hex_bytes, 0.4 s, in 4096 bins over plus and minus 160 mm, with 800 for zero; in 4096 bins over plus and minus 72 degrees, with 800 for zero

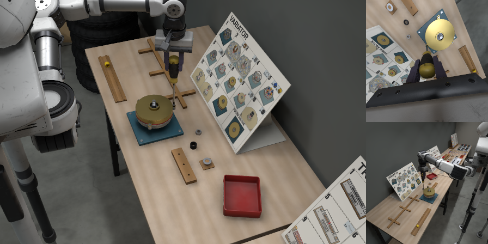R -6 897 1113, 0 100 -1, -100 0 7, 31. Base. Camera 1982, 2 72 70, 100 -3 0

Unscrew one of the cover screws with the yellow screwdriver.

8117E08058007FC276FF3800800800
